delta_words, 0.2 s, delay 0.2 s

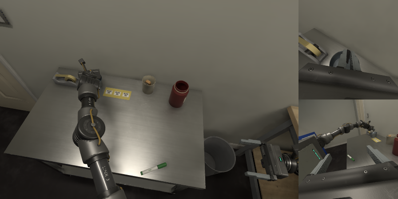R 406 603 169, -99 7 15, 15 4 99, 110. L -297 764 703, -21 56 80, 97 0 25, 12. Camera 876, 6 83 56, 100 -8 0

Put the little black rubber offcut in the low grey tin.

R right 0 L right 2 down 15 near 1 tipaway 0 close 11
